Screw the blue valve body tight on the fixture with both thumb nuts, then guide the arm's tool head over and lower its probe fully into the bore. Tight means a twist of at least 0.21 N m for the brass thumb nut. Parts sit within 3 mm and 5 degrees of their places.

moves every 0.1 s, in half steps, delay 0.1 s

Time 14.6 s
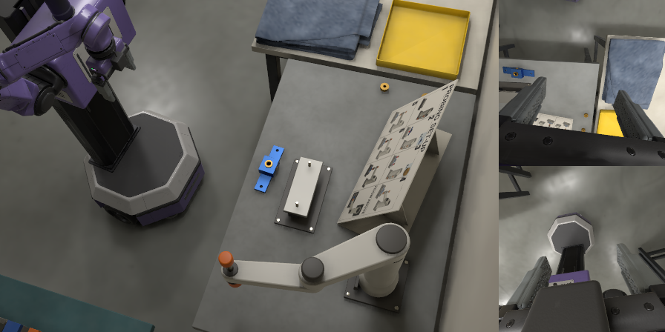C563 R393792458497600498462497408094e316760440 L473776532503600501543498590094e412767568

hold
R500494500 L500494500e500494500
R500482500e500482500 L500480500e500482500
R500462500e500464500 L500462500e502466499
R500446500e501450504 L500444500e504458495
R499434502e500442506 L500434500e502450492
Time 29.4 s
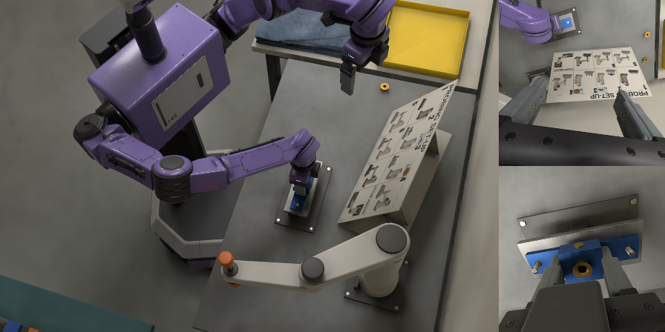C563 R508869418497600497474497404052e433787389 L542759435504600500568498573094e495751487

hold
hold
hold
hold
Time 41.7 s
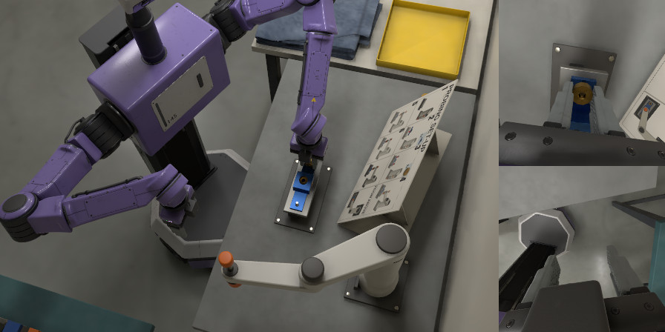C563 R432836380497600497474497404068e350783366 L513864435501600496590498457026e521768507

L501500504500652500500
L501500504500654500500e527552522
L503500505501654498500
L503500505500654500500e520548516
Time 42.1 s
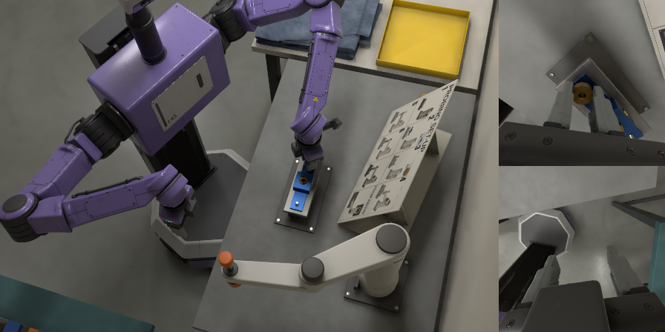C563 R432836380497600497474497404068e350783366 L513864434498600497523498403026e526776511

L503500503500652500500
L503500503500652500500e515544512
L503500503501644498500
L503500503500604500500
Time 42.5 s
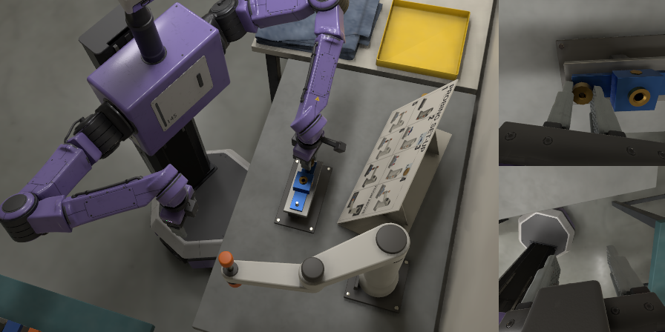C563 R432836380497600497474497404068e350783366 L512864435496600500431498428026e530786514

L503500503500550500514
L501500502500472500511e498496499
L501500502500410500500
L498500499500370500500e490468491
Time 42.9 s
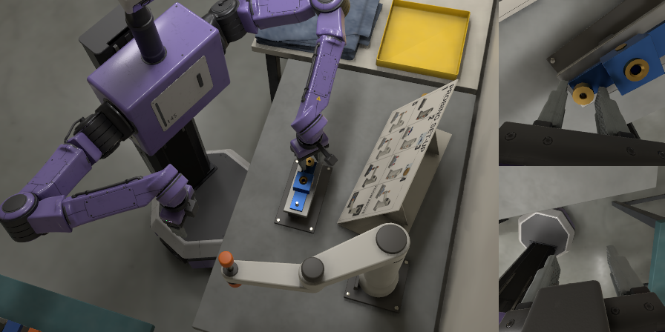C563 R432836380497600497474497404068e350783366 L512864435497600501417498445037e530786514

L499500498500354500500
L499500498500350500500e485460486
L501500498500350500500
L500500500500350500500e480456484
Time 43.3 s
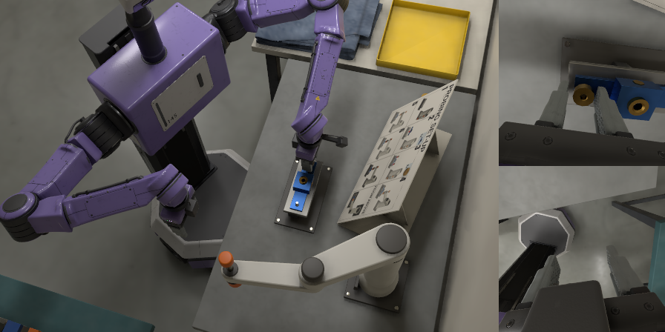C563 R432836380497600497474497404068e350783366 L513865435497600498474497403037e529781513

L500498500500350500500
L498498499502350501500e475454479
L498498499502350501500
L498500499500350500500e469452477
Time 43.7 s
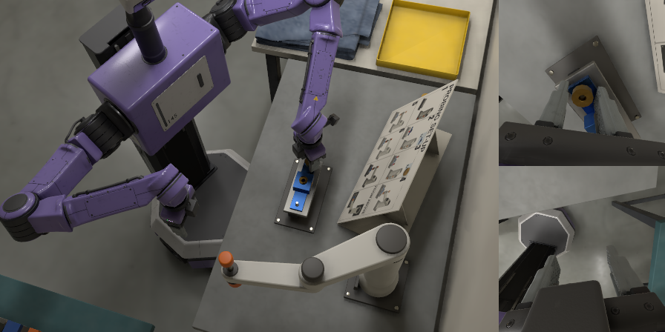C563 R432836380497600497474497404068e350783366 L513865435499600496566498425037e524771509

L500500500500350500500
L499500502500350500500
L499498502500350500500e455448469
L500498500500350500500
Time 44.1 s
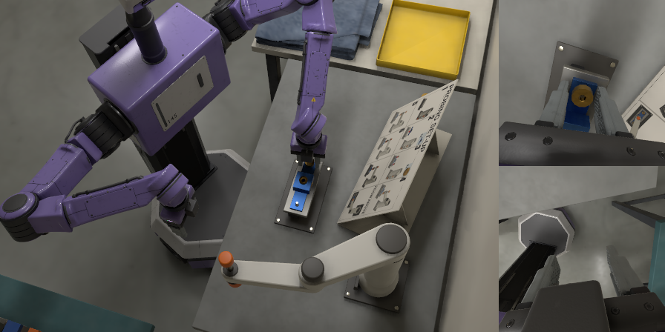C563 R432836380497600497474497404068e350783366 L513865436502600497600498503037e517762504

L500498500500350500500
L502500501500350500500e444456462
L502500501500350500500
L500500500500350500500
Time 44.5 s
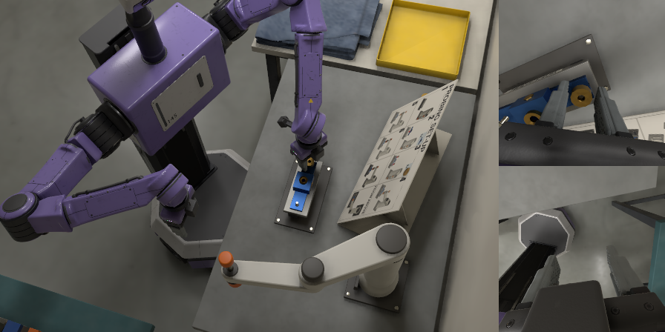C563 R432836380497600497474497404068e350783366 L513865436504600500570498571037e510756499

L501498498500352500500e436468460
L501498498500352500500
L502498501500352500500
L502500501500350500500e436482460
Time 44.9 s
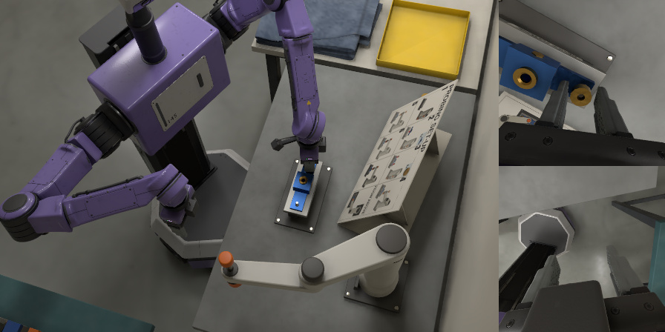C563 R432836380497600497474497404068e350783366 L512864436502600503480498598037e496749490

L502500501500358500500
L500500500500398500500
hold
hold
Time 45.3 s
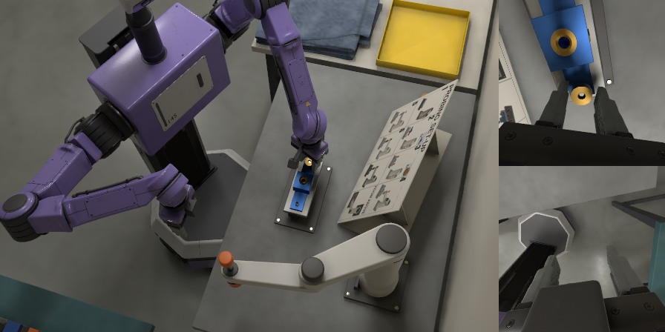C563 R432836380497600497474497404068e350783366 L512865436499600504422497562037e489748486

hold
hold
hold
L500500500500550500475
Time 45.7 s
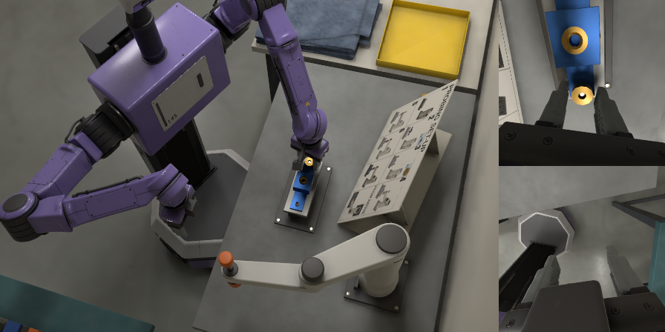C563 R432836380497600497474497404068e350783366 L512864436499600503417498556037e488748485

L500500500500598500500e544508529
L500500500500638500500
L500500500500650500500
L499500502500654500500e571524544
